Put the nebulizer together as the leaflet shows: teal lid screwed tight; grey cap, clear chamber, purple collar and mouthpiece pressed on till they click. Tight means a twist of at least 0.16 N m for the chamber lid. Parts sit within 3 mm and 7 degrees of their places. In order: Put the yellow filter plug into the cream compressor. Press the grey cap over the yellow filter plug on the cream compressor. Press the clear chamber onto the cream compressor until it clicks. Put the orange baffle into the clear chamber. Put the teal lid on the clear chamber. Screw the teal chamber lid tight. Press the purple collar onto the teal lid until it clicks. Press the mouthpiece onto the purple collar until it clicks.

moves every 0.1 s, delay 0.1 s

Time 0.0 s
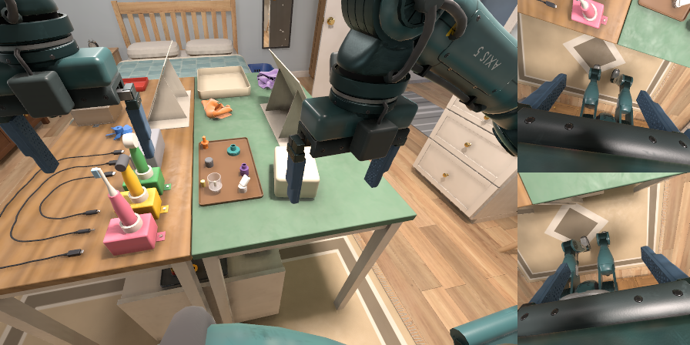C541 R527555307500600500596500528110e593534319 L448545310501600501596499528110e391512266 E485542

hold
E509501
E532502
E564504
E598506
E623508
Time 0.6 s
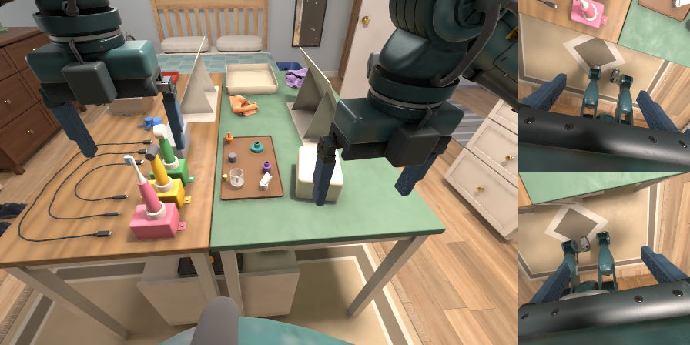C541 R540555302500600500599500512110e607534303 L462545318501600500599499513110e398511284 E495542

E637509
E637509
E624508
E598506
E562504
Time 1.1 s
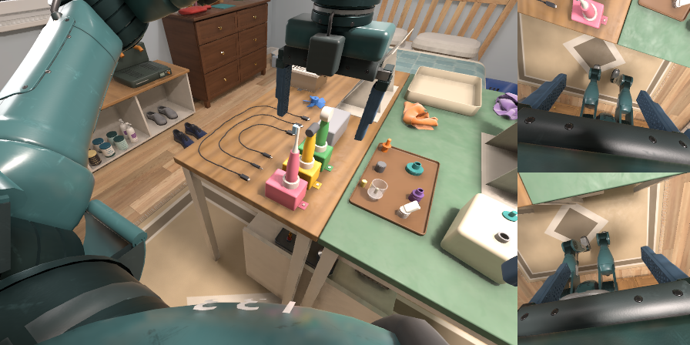C544 R579554259500600500581500441110e629533214 L533544323501600500581499442110e463510341 E538545

hold
hold
hold
hold
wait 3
B501499499
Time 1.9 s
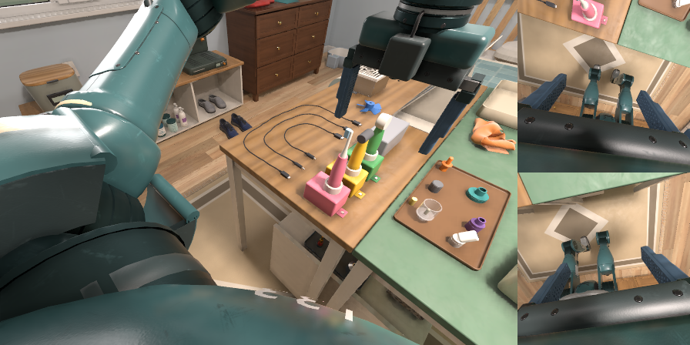C545 R582554251500600500574499433110e626533200 L543544319501600500575499433110e475510345 E544545

B503496497
B505492495
B507488492
B509484489
B511481487
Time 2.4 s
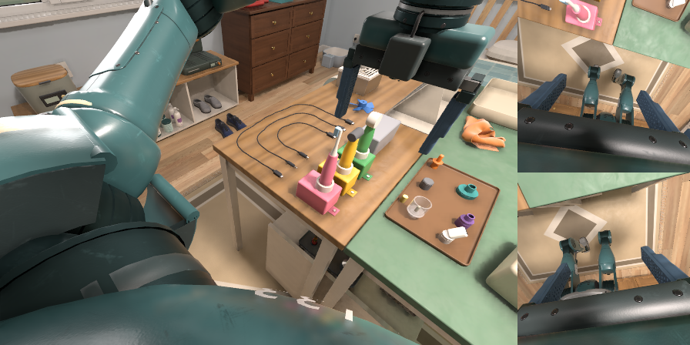C545 R582554250501600500574499433110e627533200 L543544319501600500574499433110e475510345 E544545

B513478485
B515474483
B516472482
B518470480
B519467478
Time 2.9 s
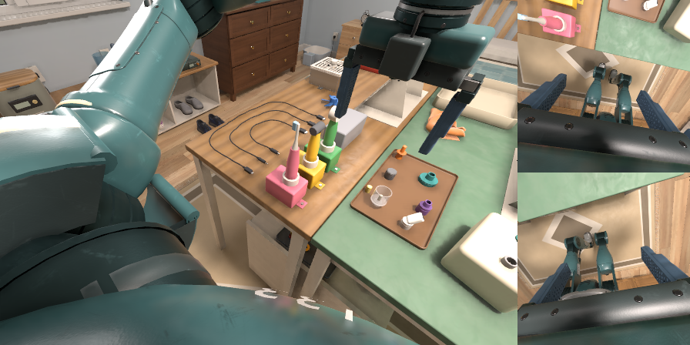C545 R582554251501600500574499433110e626533200 L543544319501600500575499433110e475510345 E544545

B520465477
B521464476
B522462475
B522461474
B522461474
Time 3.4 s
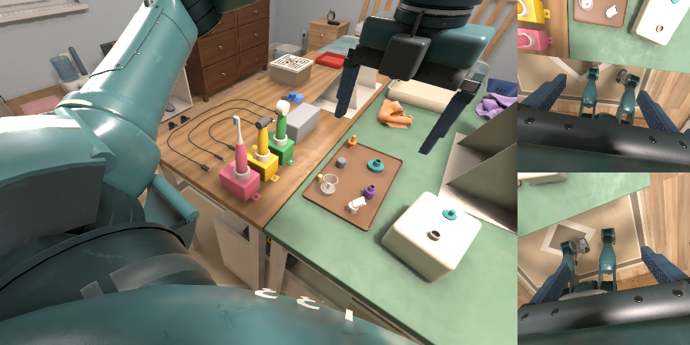C545 R582554250500600500574499433110e626533200 L543544319501600500575499433110e475510345 E544545

B522461474
B522461474
B522461474
B522462474
B521463475
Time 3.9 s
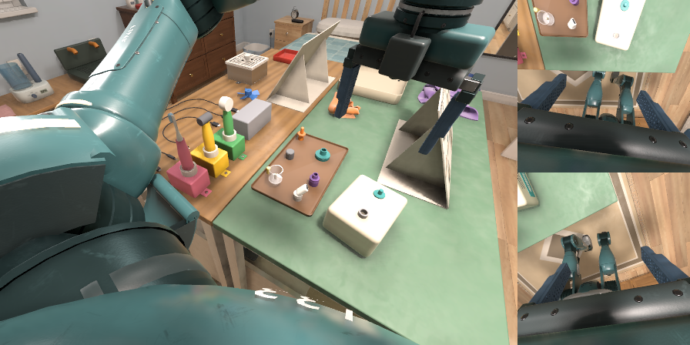C545 R582554251500600500574500433110e626533200 L543544319501600500575499433110e475510345 E544545

B520465477
B519467478
B518470480
B517472481
B515475483
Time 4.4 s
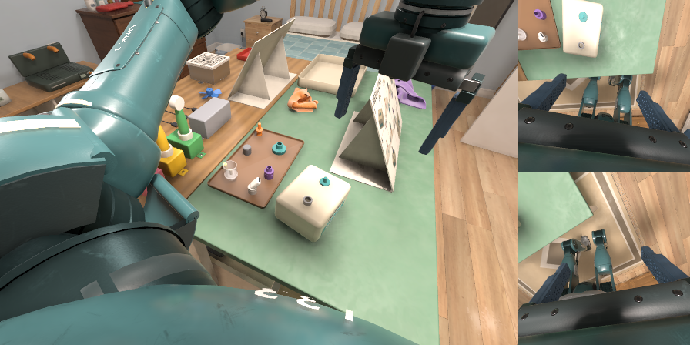C545 R582554251500600500574500433110e626533200 L543544319501600500575499433110e475510345 E544545

B513477485
B511481487
B509484489
B507488492
B505491495
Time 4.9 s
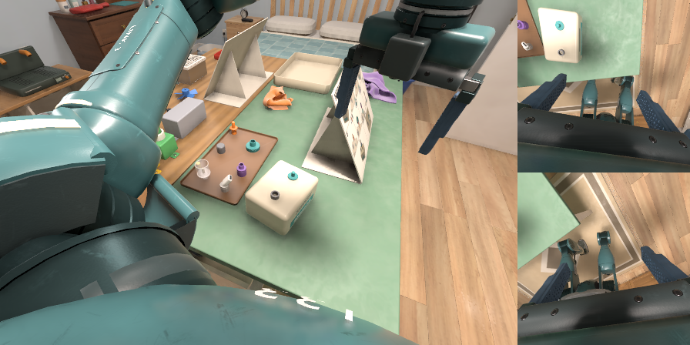C545 R582554251500600500574500433110e626533200 L543544319501600500575499433110e475510345 E544545

B503495497
hold
hold
L494503504500498500460e492496500
L488507508501495500460e482495501
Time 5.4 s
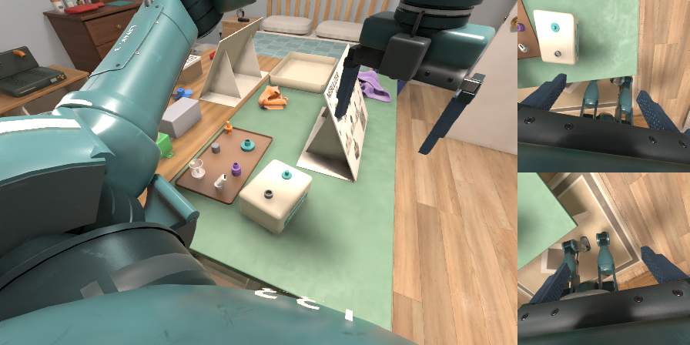C545 R582554250500600500574500433110e626533200 L542544320501600500575499434109e474510345 E544545

L478513515501490500460e471502504
L469518522501486500460e462510506
L463522526501484500460e456517506
L461523527501483499468e452519503
L461524527501483500500e453518499
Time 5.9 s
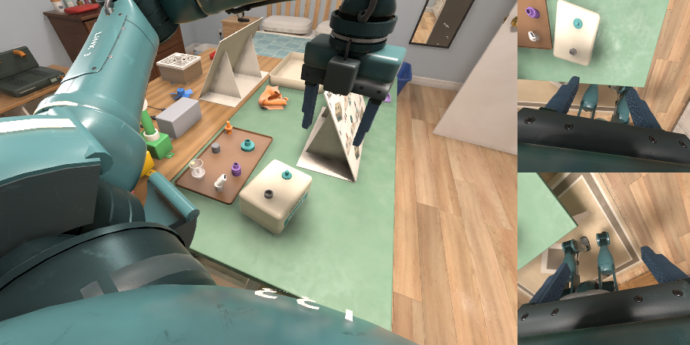C545 R582554250500600500574500433110e626533200 L525554331501600502589500455064e453515347 E544545

L461523527501483500500
L461523528501483500500
L461524528501483500500
L461524527501482500500
L461523527501482500500
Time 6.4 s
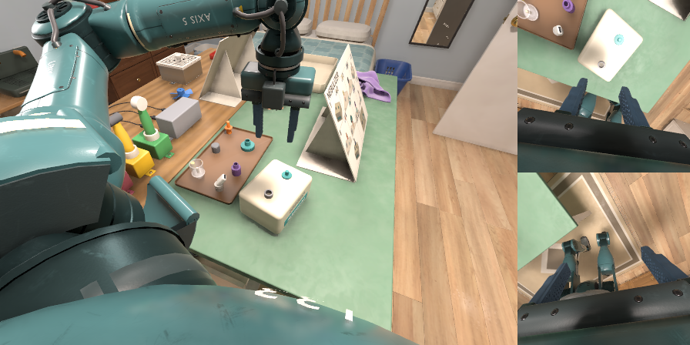C545 R582554250500600500574500433110e626533200 L504567345501600504599499487050e429526341 E544545

L461523527501483500500
L460524527501483501500
L460523528502483501500
L461523528502483500500
L461523528502483500500
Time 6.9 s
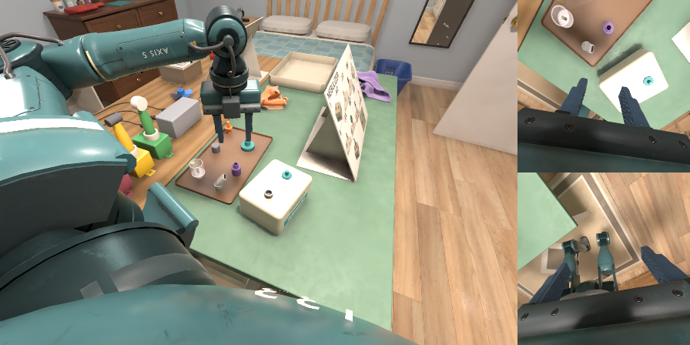C545 R582554251500600500574500433110e626533200 L481580360499600506598500519050e412534330 E544545

L461523527501483501500
L461523527501483501500
L461524527502482501500
L461524527502482501500
L461524527501483501500
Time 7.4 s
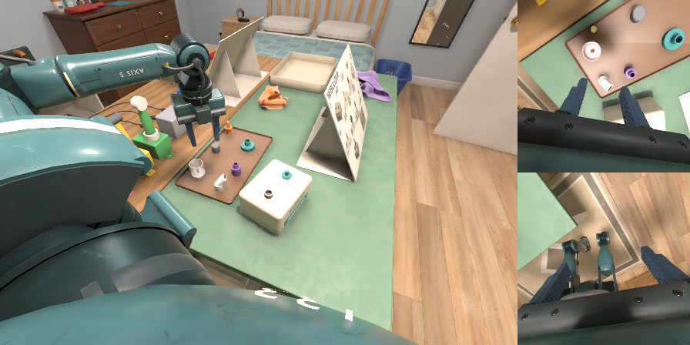C545 R582554251500600500574500433110e626533200 L460593374496600507586500550050e404536322 E544545

L466526524501484500500
L472528520502485500500
L483525512501489501500
L493518505501493501500
L499509501
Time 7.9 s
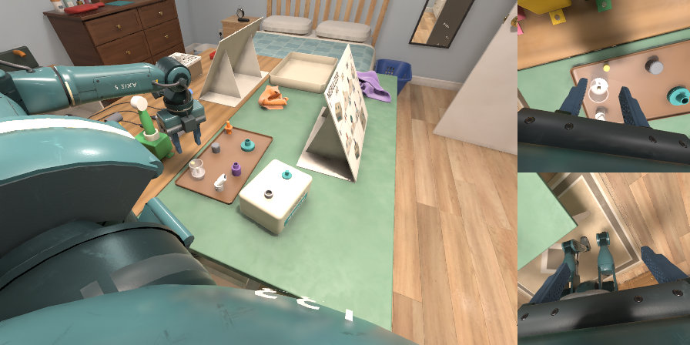C545 R582554250500600500574500433110e626533200 L447606382493600507572500569050e404536322 E544545

hold
hold
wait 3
L501499501
hold
L501500500
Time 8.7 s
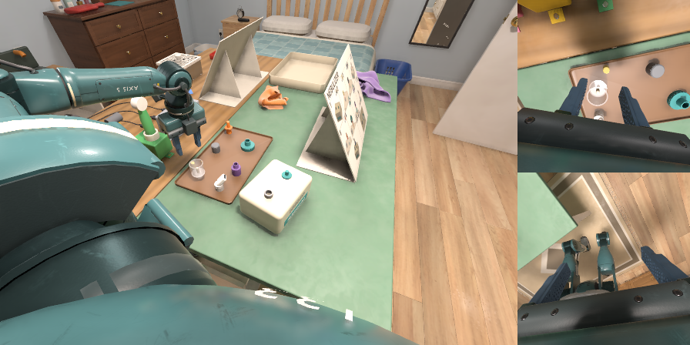C545 R582554251500600500574499433110e626533200 L447606383493599507572500569050e404536322 E544545

hold
hold
L499504501500500500484
L498510503
L498519504
L498527505500500500486
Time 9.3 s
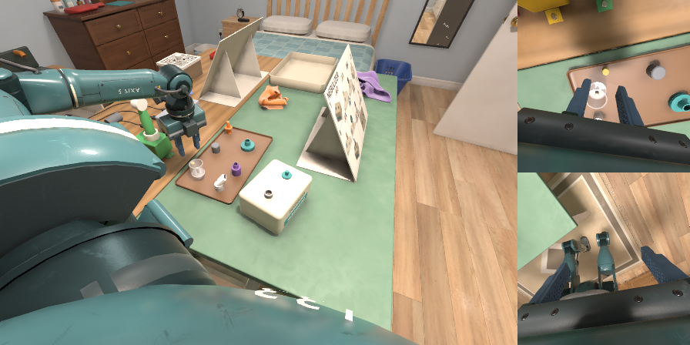C545 R582554251500600500574500433110e626533200 L446611384493599507572500569034e405536323 E544545

L497530505
L497528505
L498521503
L499514501500500500496
L500507500
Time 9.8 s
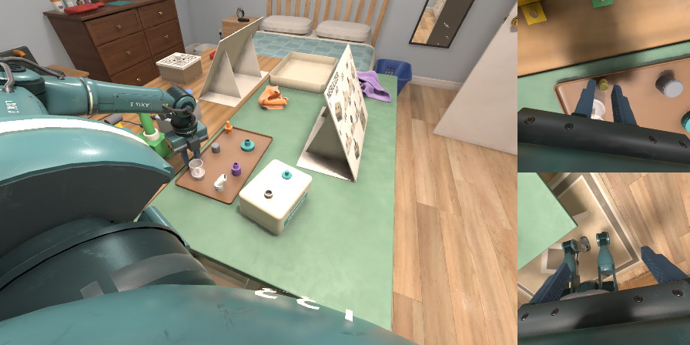C545 R582554251500600500574500433110e626533200 L445624386493599507572500569022e409537327 E544545

L500503500
hold
hold
L500500500500500500478
hold
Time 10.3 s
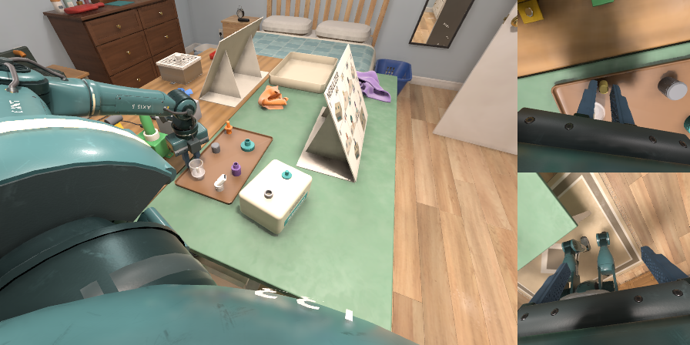C545 R582554250500600500574499433110e626533200 L445625386493599507572500569017e409537327 E544545

hold
hold
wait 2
L500493500
L500483500
L500469500
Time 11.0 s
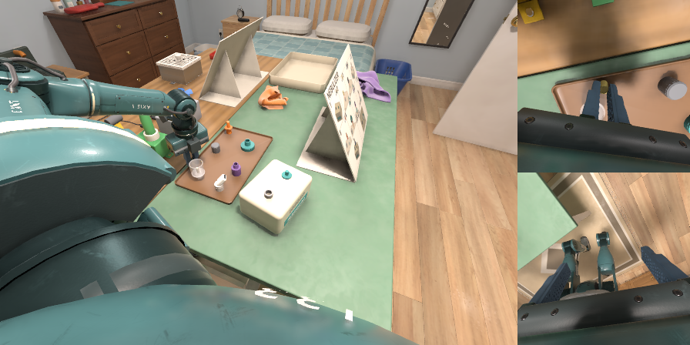C545 R582554250500600500574499433110e626533200 L445622385493599507572500569013e408537326 E544545

L502458499
L506452496
L511453491
L523465482
L534479473
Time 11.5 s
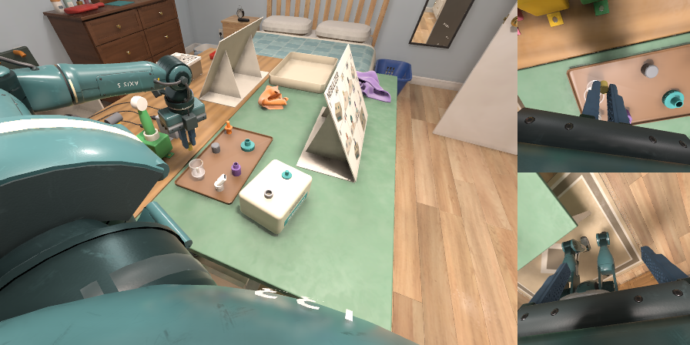C545 R582554251500600500574499433110e626533200 L449600383493599508572500569013e404536322 E544545

L541490469
L543495467
L543497467
L542497467
L542497467
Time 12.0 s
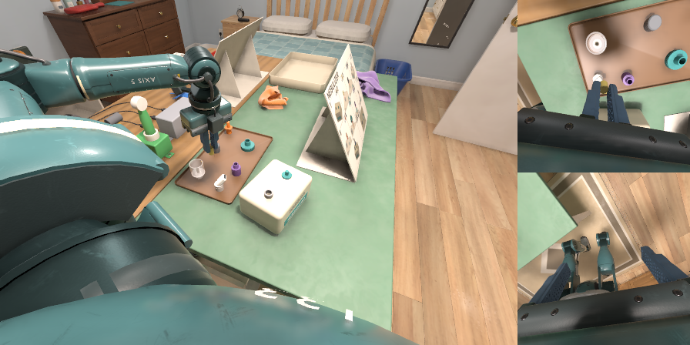C545 R582554251500600500574499433110e626533200 L472595366493599507572500569013e410536329 E544545

L542496467
Re499500500 L542496467e528497521
Re499500500 L542497468e532496522
L539497470e534497520
L534498474e532499517
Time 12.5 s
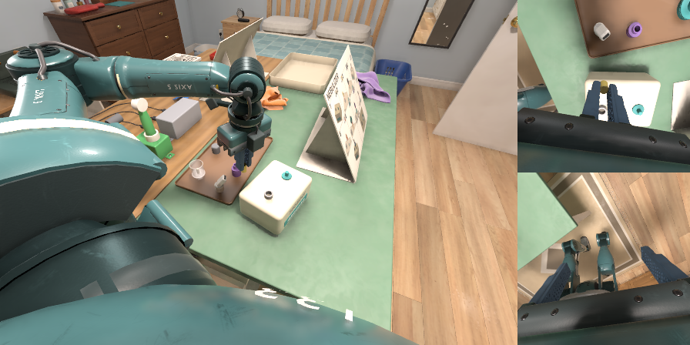C545 R582554251500600500574499433110e626533200 L495593349493599507572500569013e426535340 E544545

L525502481
L515508488500500499500
L507509494
L502507498
L500504500
